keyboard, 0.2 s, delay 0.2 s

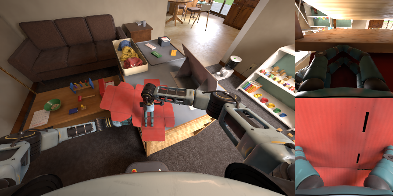R 8 595 324, 0 100 1, 3 1 -100, 112, tips 19 -94 113, 19 95 112, -19 93 114, -19 -93 114. L -97 596 305, 94 3 33, -33 0 94, 0, tips 19 2 130, 19 -7 131, -19 -5 130, -19 5 130. Base. Head -3 53. Camera 1414, 0 80 61, 100 0 0

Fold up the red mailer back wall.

R> middle 0 1 -1 L> d1 r2 s1 j1
